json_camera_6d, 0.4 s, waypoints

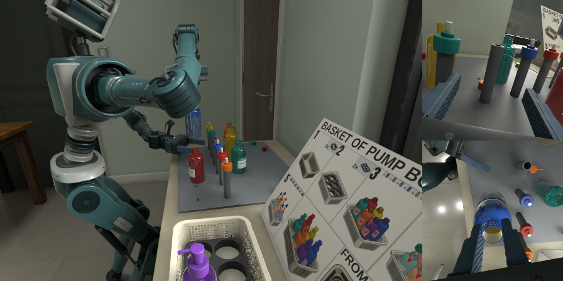R -64 -124 800, 4 94 34, 96 -13 23, 24. L -55 23 966, 91 11 -40, -42 33 -85, 80. Base. Camera 1241, -4 -94 -34
{"right": {"position": [-0.064, -0.124, 0.800], "rotation": [-0.260, -0.317, 0.912, 0.965, -0.126, 0.231], "gripper": 0.024}, "left": {"position": [-0.055, 0.023, 0.966], "rotation": [-0.042, -0.939, -0.341, -0.417, 0.326, -0.848], "gripper": 0.080}, "base": [0.000, 0.000, 0.000]}

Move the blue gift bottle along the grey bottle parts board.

{"right": {"position": [-0.068, -0.148, 0.870], "rotation": [-0.668, -0.226, 0.709, 0.743, -0.260, 0.617], "gripper": 0.000}, "left": {"position": [-0.055, 0.023, 0.966], "rotation": [-0.042, -0.940, -0.339, -0.417, 0.325, -0.849], "gripper": 0.080}, "base": [0.000, 0.000, 0.000]}
